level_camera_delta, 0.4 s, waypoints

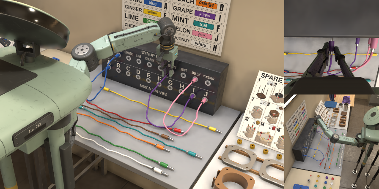R 155 745 1417, 12 97 20, 85 0 -52, 15. Base. Camera 923, 2 52 85, 100 -4 0

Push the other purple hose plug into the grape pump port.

R508501512502500499485 B501500500
